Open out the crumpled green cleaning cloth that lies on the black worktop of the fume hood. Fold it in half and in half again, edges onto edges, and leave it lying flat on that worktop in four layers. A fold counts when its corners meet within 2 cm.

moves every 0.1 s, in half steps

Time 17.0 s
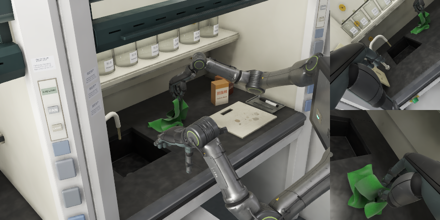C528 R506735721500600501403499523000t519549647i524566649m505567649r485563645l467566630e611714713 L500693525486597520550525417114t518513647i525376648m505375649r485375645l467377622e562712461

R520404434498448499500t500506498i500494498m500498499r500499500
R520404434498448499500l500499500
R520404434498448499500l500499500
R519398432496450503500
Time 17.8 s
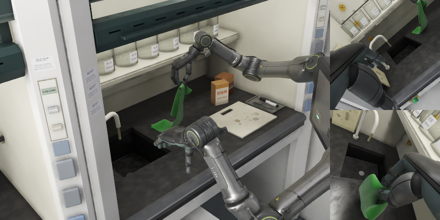C528 R511703699494600498405493469000t519549647i525566649m505567649r485562645l467564630e608698719 L500693525486597520550525417114t518513647i525376648m505375649r485375645l467377622e562712461

R518372420489456519500
R516370419489456519500
R515370421489456519500
R514372418490460517500
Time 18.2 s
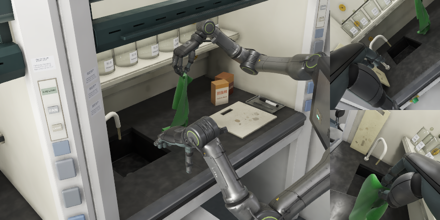C528 R513682686485598490417482447000t519549647i525566649m505567649r485562645l467564630e605689720 L500693525486597520550525417114t518513647i525376648m505375649r485375645l467377622e562712461

R511374415491466515500
R510380408492474512500
R508384402
R506392401496492503500
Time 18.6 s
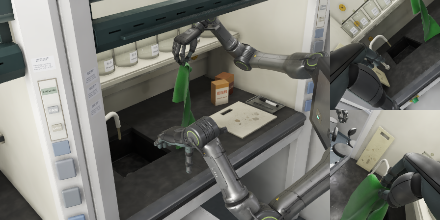C528 R514663672481597484426475437000t519549647i525566649m505567649r485562645l467564630e596681717 L500693525486597520550524417114t518513647i525376648m505375649r485375645l467377622e562712461

R505404410
R505424427
R505444447
R505466469
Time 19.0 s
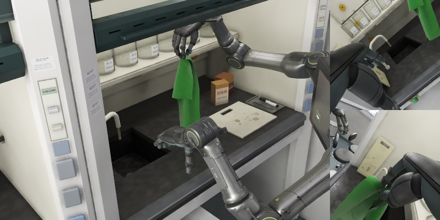C528 R514652660481597483427475437000t519549647i525566649m505567649r485562645l467564630e586674710 L500693525486597520550525417114t518513647i525376648m505375649r485375645l467377622e562712461

R505484485499498502500
hold
R503498499
hold
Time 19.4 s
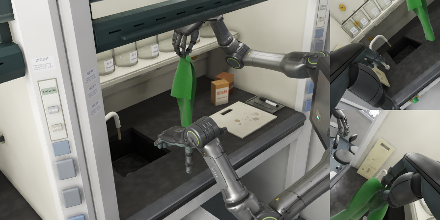C528 R514651659480597483427474436000t519549647i525566649m505567649r485562645l467564630e584674708 L500693525486597520550525417114t518513647i525376648m505375649r485375645l467377622e562712461

hold
hold
hold
hold
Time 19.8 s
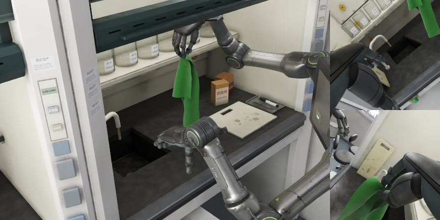C528 R514651659480597483427474436000t519549647i525566649m505567649r485562645l467564630e584674708 L500693525486597521550525417114t518513647i525376648m505375649r485375645l467377622e562712461

hold
hold
hold
hold
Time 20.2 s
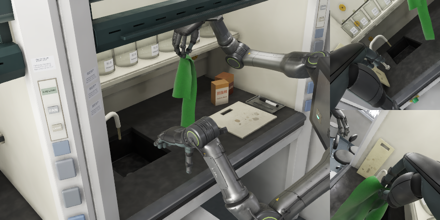C528 R514651659480597483427474436000t519549647i525566649m505567649r485562645l467564630e584674708 L500693525486597520550525417114t518513647i525376648m505375649r485375645l467377622e562712461

hold
hold
hold
hold
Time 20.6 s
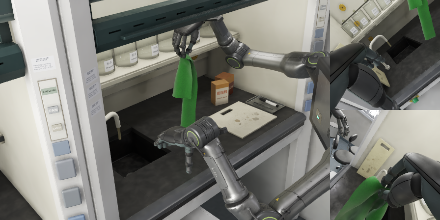C528 R514651659480597483427474436000t519549647i525566649m505567649r485562645l467564630e584674708 L500693525486597520550525417114t518513647i525376648m505375649r485375645l467377622e562712461

hold
hold
hold
hold
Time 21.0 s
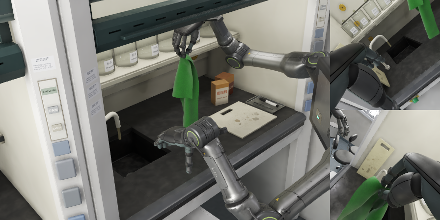C528 R514651659480597483427474436000t519549647i525566649m505567649r485562645l467564630e584674708 L500693525486597521550525417114t518513647i525376648m505375649r485375645l467377622e562712461

hold
hold
hold
hold
